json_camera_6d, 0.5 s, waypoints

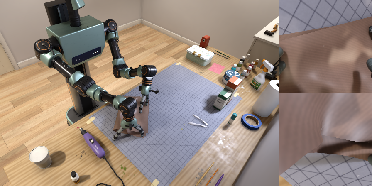R -58 247 1042, -1 78 62, 96 -16 22, 126, tips 0 -89 138, 12 82 143, -12 72 145. L 21 88 1153, -15 94 30, -22 26 -94, 123, tips 0 71 146, 12 -70 147, -12 -69 147. Camera 916, 4 -72 -70
{"right": {"position": [-0.058, 0.247, 1.042], "rotation": [-0.273, -0.602, 0.751, 0.962, -0.165, 0.218], "gripper": 0.126, "thumb": [0.000, -0.089, 0.138], "index": [0.012, 0.082, 0.143], "middle": [-0.012, 0.072, 0.145]}, "left": {"position": [0.021, 0.088, 1.153], "rotation": [0.964, 0.206, -0.166, -0.218, 0.263, -0.940], "gripper": 0.123, "thumb": [0.000, 0.071, 0.146], "index": [0.012, -0.070, 0.147], "middle": [-0.012, -0.069, 0.147]}}

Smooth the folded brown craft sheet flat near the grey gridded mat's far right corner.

{"right": {"position": [-0.060, 0.251, 1.048], "rotation": [-0.279, -0.606, 0.745, 0.960, -0.143, 0.242], "gripper": 0.126, "thumb": [0.000, -0.089, 0.138], "index": [0.012, 0.078, 0.145], "middle": [-0.012, 0.069, 0.146]}, "left": {"position": [0.022, 0.093, 1.159], "rotation": [0.964, 0.208, -0.165, -0.218, 0.265, -0.939], "gripper": 0.126, "thumb": [0.000, 0.071, 0.146], "index": [0.012, -0.070, 0.146], "middle": [-0.012, -0.074, 0.146]}}
